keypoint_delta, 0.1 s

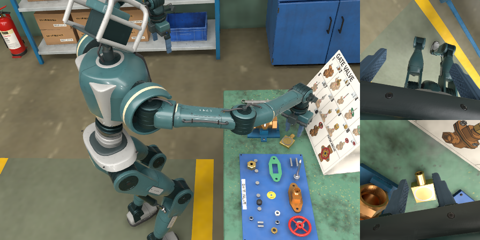R 363 1161 1000, -3 100 -3, 74 0 -67, 42. L -165 909 1329, 0 100 0, 53 0 -85, 110. Base. Camera 1196, -7 72 69, 100 9 0

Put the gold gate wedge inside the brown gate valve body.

R499508500500500498500500498 B500500500
